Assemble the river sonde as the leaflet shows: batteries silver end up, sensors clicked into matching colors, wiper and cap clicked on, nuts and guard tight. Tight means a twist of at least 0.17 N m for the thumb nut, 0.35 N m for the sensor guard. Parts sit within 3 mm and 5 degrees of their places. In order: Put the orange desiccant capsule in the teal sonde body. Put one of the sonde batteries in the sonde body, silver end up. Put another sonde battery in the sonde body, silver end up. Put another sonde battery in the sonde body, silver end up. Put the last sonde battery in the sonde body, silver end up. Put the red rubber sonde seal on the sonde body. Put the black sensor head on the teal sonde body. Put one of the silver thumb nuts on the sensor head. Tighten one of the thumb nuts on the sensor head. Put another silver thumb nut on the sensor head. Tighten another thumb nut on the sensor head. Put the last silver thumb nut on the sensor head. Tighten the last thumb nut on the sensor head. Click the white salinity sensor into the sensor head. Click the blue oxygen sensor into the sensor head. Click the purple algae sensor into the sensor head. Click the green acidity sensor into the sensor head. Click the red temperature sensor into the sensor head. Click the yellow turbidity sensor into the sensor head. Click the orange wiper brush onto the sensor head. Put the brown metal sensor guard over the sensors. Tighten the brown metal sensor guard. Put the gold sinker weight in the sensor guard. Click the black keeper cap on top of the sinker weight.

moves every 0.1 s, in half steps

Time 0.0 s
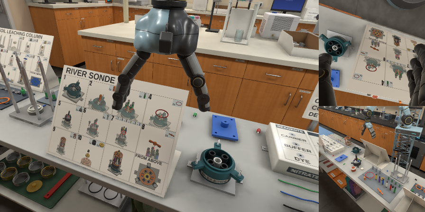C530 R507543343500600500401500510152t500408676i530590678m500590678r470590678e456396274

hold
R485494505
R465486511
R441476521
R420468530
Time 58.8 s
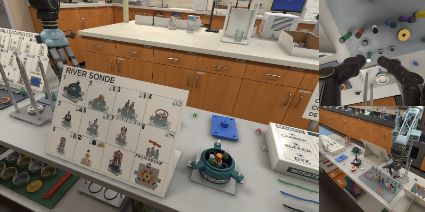C530 R389576461500600500576500435022t500476676i530622659m500521678r470623658e375429376

R413528501500512500500
R418534494500514500500
R432540487502516501500
R455546477502516501500
R476550475500516500500
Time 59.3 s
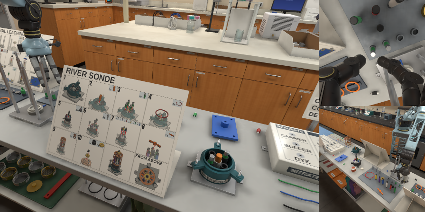C530 R372585459500600500567500426022t500476676i530622659m500521678r470623658e362435376

R491550481500512500500
R494550489
R500548496
R501544498
R501536498
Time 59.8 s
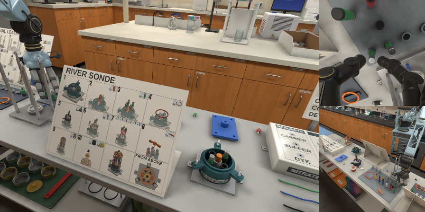C530 R371598456500600500563499422022t500476676i530622659m500521678r470623658e360442380

R498522499
hold
hold
hold
R503500499
hold
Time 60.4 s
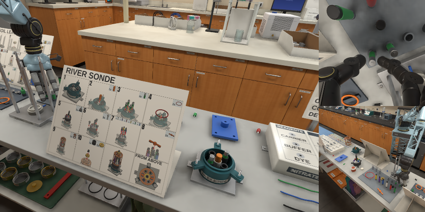C530 R370600456500600500563500423022t500476676i530622659m500521678r470623658e360444381

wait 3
Rt500502500i500503497m500498500
Rt500505500m500495500
hold
Rt500504500m500495500
Rt500504500m500495500
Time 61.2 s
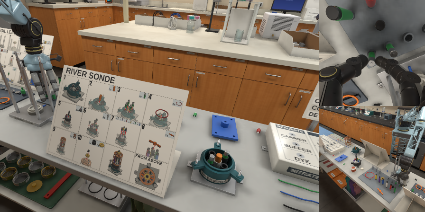C530 R371601456500600500563500423012t500481676i530621660m500516678r470623658e360444381

Rt500504500m500495500
Rt500502499i500503497m500495498r500501499
Rt500506497i500499500m500489495r500498502
Rt500510495i500496503m500483492r500494505
Rt500511496i500494505r500491507
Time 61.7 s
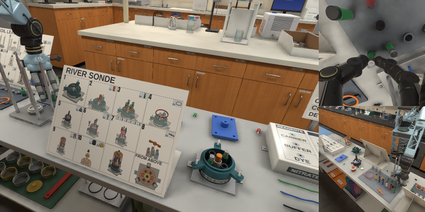C530 R371601456500600500563500423009t500482675i530615665m500514678r470618663e360444381

Rt500511496i500495504m500483493r500491507
Ri500496503r500494504
Rr500498502
hold
Ri500498501r500501499
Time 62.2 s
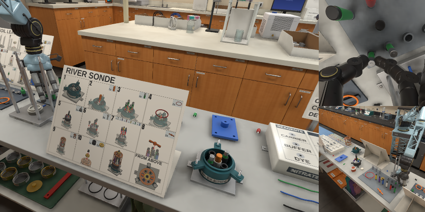C530 R371601456500600500563500423008t500482675i530610669m500514678r470608670e360444381

Ri500498501r500499501
Rr500496502
Ri500496502
hold
Ri500495503r500496502
Ri500495503r500495502
hold
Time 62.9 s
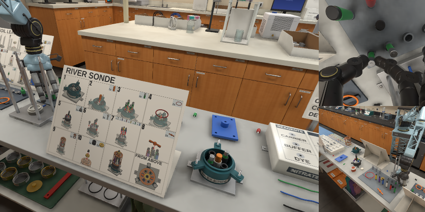C530 R371601456500600500563500423008t500482675i530602673m500514678r470601674e360444381

R500498500i500498501r500496502
R500488500r500495502
R500474500
R500456500
R499442502i500499500
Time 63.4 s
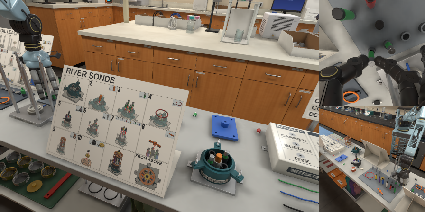C530 R371596456500600500563500422008t500482675i530600674m500514678r470594676e360441379

R503430508499496502500
R508424516500488500500i500498501
R523422523500482500500i500497501
R536426524500478500500
R560438516498476499500
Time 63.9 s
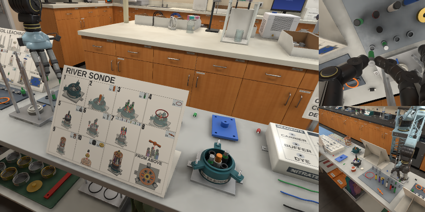C530 R373578460500600500570500429008t500482675i530597676m500514678r470594676e365431374

R583452509498476499500i500498501
R595464501499476502500e572472499
R599468496499478502500e572472498
R602472488500480500500e567474495
R602476484500480500500
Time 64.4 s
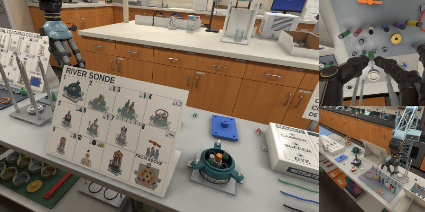C530 R399566460500600500585500447008t500482675i530594677m500514678r470594676e381423373

R604482478500480500500
R608484474500482500500
R607488467498482499500
R604490463498482499500
R602492462500484500500
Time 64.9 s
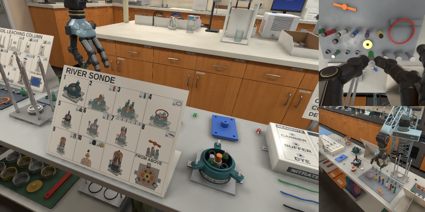C530 R426563453500600500593500463008t500482675i530594677m500514678r470594676e398418370

R602492462500484500500
R604490463500482500500
R604490463498482499500
R606492464498484499500
R606492464500484500500
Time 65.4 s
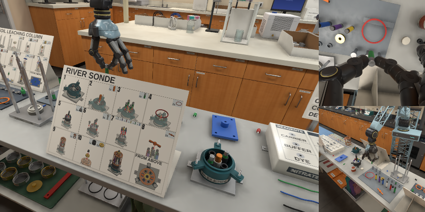C530 R451561444500600499597500476008t500482675i530594677m500514678r470594676e414415366

R604492463500484500500
R604490463501482498500
R604490463501482498500
R605490461500484500500
R606492459500484500500
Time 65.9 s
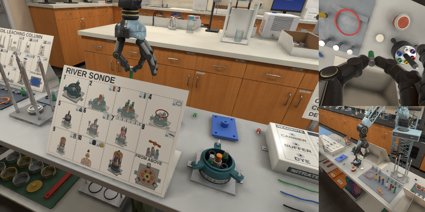C530 R481558433500600500600500493008t500482675i530594677m500514678r470594676e430414362

R604496459500484500500
R601498455500484500500
R601500451500484500500
R599502448500484500500
R598504446501484498500
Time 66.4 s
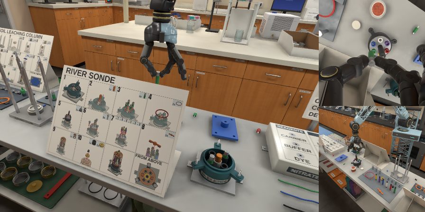C530 R508558421499600500600501509008t500482675i530594677m500514678r470594676e446416356

R595506442501486498500
R594506440500486500500
R593508439498486499500
R592508441498486499500
R590510440500486500500e562516465
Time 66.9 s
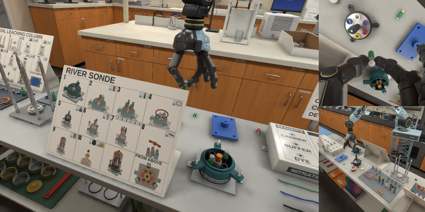C530 R533560406500600499598500522008t500482675i530594677m500514678r470594676e461419350

R591512438501486498500
R593510437501486498500
R591508438500486500500
R588510435500488500500
R582514428501488498500
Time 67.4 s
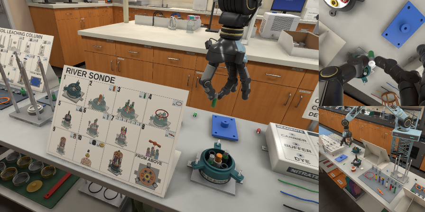C530 R556563390500600499594501534008t500482675i530594677m500514678r470594676e477425341

R558520418501490498500
R532524407500492500500
R502526401500494500500
R482528402
R468528404
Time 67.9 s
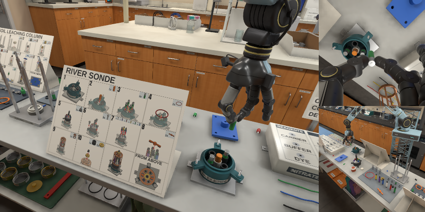C530 R564568368500600500591500541008t500483675i530594677m500514678r470594676e483423330

R465532407
R471540423
R478552443
R488552471
R496542490
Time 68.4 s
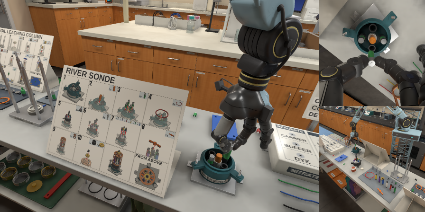C530 R557581349500600500591500541008t500483675i530594677m500514678r470594676e486422323

R498524499
hold
hold
hold
hold
R500502500501500498500
